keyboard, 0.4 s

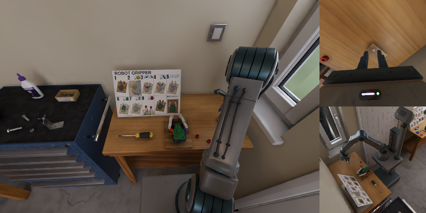R 390 629 510, 0 100 0, 68 0 73, 25. Base. Camera 683, 0 73 68, 100 0 0

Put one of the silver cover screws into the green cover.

> d2 f16 w1
